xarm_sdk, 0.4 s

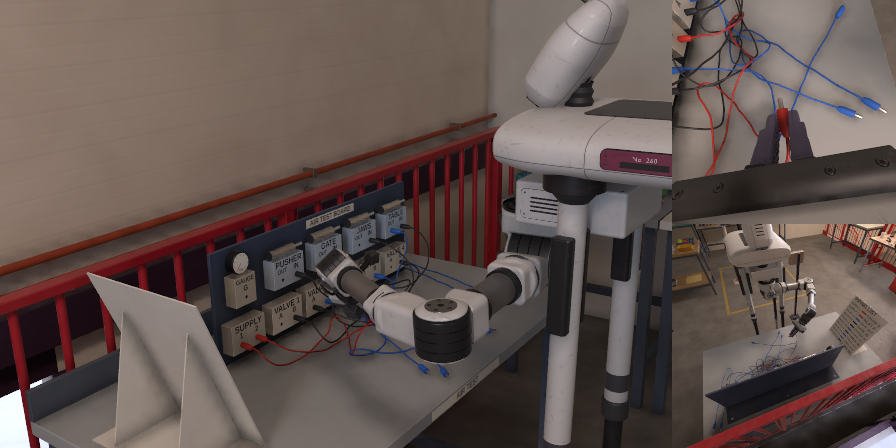R 590 69 127, 10 -67 -73, -99 -15 1, 12. Base. Camera -361 1349 824, 61 -74 -29, -78 -62 -4
arm.set_servo_cartesian([589.5, 69.2, 126.6, 179.6, -43.0, -80.9])
arm.set_gripper_position(96)
base.move(0.0, 0.0, 0.0)

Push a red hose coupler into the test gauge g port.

arm.set_servo_cartesian([642.5, 120.5, 141.6, 179.8, -44.7, -49.7])
arm.set_gripper_position(0)
base.move(0.1, 0.0, 0.0)
